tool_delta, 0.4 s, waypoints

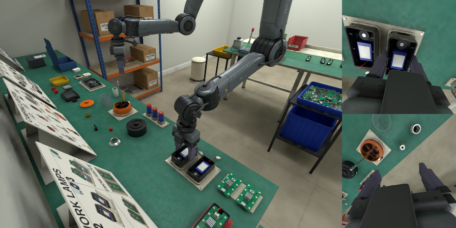R -270 365 964, 0 100 0, -18 0 98, 94. L 54 530 496, 1 100 0, -70 0 71, 56. Base. Camera 575, 0 57 82, 100 0 0

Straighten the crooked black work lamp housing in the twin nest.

R500500500 L501500500500500500496
